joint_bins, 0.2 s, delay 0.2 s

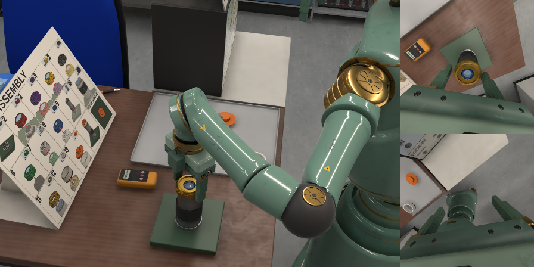R joints 125 44 -81 129 -106 122 -134, 380 -158 263, 0 0 -100, 0 -100 0, 110. L joints 126 104 -104 122 131 -121 -48, 354 487 140, 0 0 -100, -95 31 0, 68. Torso joints 195. Base. Camera -87 1172 1032, 39 -63 -67, -84 -54 3

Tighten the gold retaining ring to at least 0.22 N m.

129 128 128 128 128 129 128 255 119 128 136 129 127 131 211 158 127 128 128 128
